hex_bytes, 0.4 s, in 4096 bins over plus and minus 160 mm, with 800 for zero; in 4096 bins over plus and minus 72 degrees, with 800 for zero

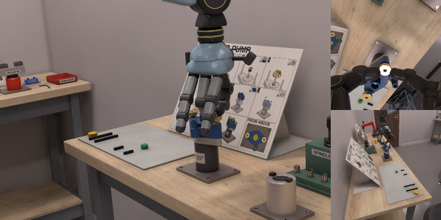R 90 334 1242, 0 100 1, -49 1 -87, 17, tips 0 -23 158, 30 116 164, 0 18 159, -30 115 165. Base. Camera 1334, -2 24 97, 100 8 0

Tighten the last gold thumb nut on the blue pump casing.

7F37FA809805806BF3FBB800800800800800800800800800800800800800800800
